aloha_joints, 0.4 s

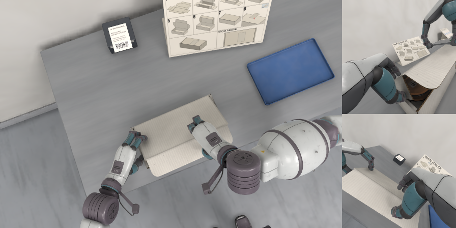R joints 101 26 -72 119 42 -99 76, 661 69 202, 2 3 -100, 100 8 2, 62, tips 21 17 153, 29 99 155, 6 99 154. L joints 75 73 -60 110 96 -19 -4, 720 269 121, 22 -47 -85, -81 39 -43, 55, tips 22 -20 154, 30 -96 155, 6 -96 155. Torso joints 422. Base. Camera 635 189 1079, 17 -7 -98, -39 -92 0
[1.314, 1.272, -1.052, 1.927, 1.668, -0.339, -0.065, 0.46, 0.022, -0.020, 0.154, 0.030, -0.096, 0.155, 0.006, -0.096, 0.155, 1.763, 0.457, -1.250, 2.085, 0.741, -1.721, 1.335, 0.52, 0.021, 0.017, 0.153, 0.029, 0.099, 0.155, 0.006, 0.099, 0.154, 0.422, 0.000, 0.000, 0.000]

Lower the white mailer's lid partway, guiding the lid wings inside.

[1.314, 1.273, -1.054, 1.926, 1.665, -0.340, -0.061, 0.44, 0.022, -0.020, 0.153, 0.030, -0.091, 0.154, 0.006, -0.095, 0.155, 1.760, 0.364, -1.301, 2.015, 0.705, -1.752, 1.368, 0.52, 0.022, 0.017, 0.153, 0.029, 0.098, 0.155, 0.006, 0.099, 0.154, 0.422, 0.000, 0.000, 0.000]
